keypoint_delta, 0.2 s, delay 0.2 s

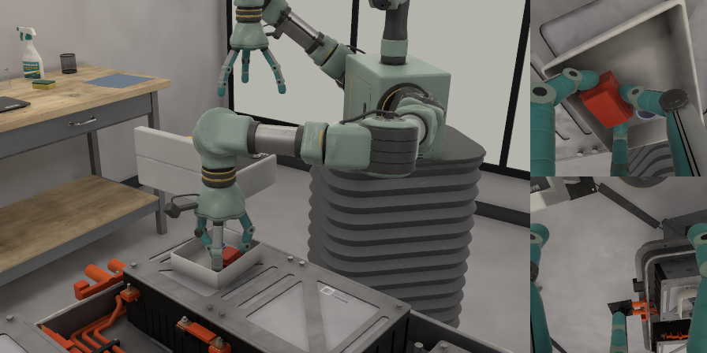R -37 324 1374, 0 100 0, 16 0 -99, 142, tips 0 -82 147, 71 41 147, -71 41 147. L -81 542 939, -1 100 0, -86 0 51, 35, tips 0 9 144, 29 -14 145, -32 -16 146. Camera 681, 0 38 93, 100 0 0

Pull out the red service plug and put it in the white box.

R500500500 L500501500495499503505499497t500504501i503498500m497498500
